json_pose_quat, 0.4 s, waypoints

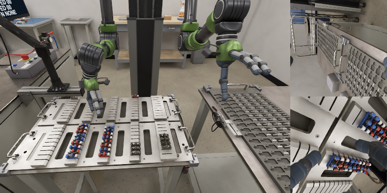R 516 -259 88, 48 8 -88, 69 58 43, 69, tips 0 -34 145, 12 31 147, -12 74 147. L 670 221 303, 88 0 -47, -47 0 -88, 126, tips 0 75 145, 12 -74 147, -12 -74 147. Base. Camera 987 -71 512, -79 6 -61, 6 100 2
{"right": {"position": [0.516, -0.259, 0.088], "rotation": [0.201, 0.432, 0.867, 0.149], "gripper": 0.069, "thumb": [0.000, -0.034, 0.145], "index": [0.012, 0.031, 0.147], "middle": [-0.012, 0.074, 0.147]}, "left": {"position": [0.670, 0.221, 0.303], "rotation": [0.364, -0.607, 0.605, -0.366], "gripper": 0.126, "thumb": [0.000, 0.075, 0.145], "index": [0.012, -0.074, 0.147], "middle": [-0.012, -0.074, 0.147]}, "base": [0.000, 0.000, 0.000]}

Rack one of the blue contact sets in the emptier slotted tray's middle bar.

{"right": {"position": [0.563, -0.303, 0.085], "rotation": [0.034, 0.154, 0.984, 0.080], "gripper": 0.070}, "left": {"position": [0.671, 0.221, 0.303]}}
